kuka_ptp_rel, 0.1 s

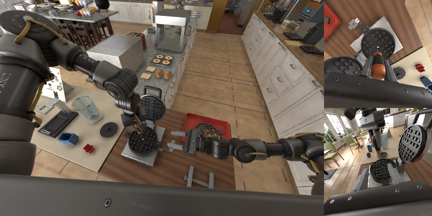R joints 52 49 -105 133 10 -15 -137, 343 -32 1098, 25 93 -28, 97 -25 0, 54. L joints 107 18 -119 129 -62 -3 -138, 397 145 1102, 2 -1 -100, -43 90 -2, 29. Torso joints 922. Base. Camera 126 5 1611, 62 3 -78, 6 -100 0

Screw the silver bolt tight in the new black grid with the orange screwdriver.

R: PTP_REL {A1 -0.02, A2 -0.07, A3 0.00, A4 0.02, A5 0.01, A6 -0.10, A7 -0.04}
L: PTP_REL {A1 -0.30, A2 -0.07, A3 0.50, A4 -0.01, A5 -0.69, A6 0.07, A7 12.24}
L: GRIP(0.1)
